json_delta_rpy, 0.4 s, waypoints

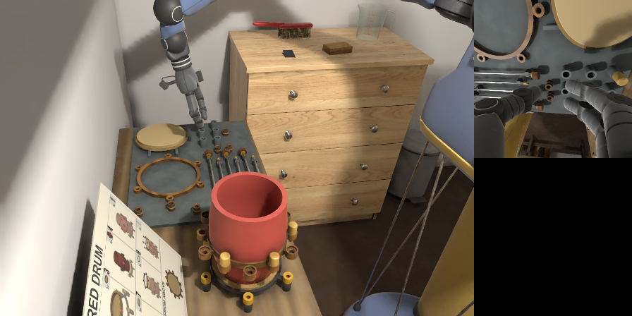R 675 -548 135, -24 13 -96, -14 -99 -10, 35, tips 0 -29 177, 15 28 178, -15 28 178. Base. Camera 810 571 782, -19 -79 -58, -98 21 3

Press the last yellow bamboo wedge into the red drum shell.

{"arm": {"position": {"x": -3.6, "y": -122.8, "z": -27.0}, "rotation": {"roll": -1.6, "pitch": 0.0, "yaw": 12.1}, "thumb": {"thumb_x": 0.0, "thumb_y": 0.0, "thumb_z": 0.1}, "index": {"index_x": 0.0, "index_y": -0.3, "index_z": 0.3}, "middle": {"middle_x": 0.0, "middle_y": 0.8, "middle_z": -0.1}}}
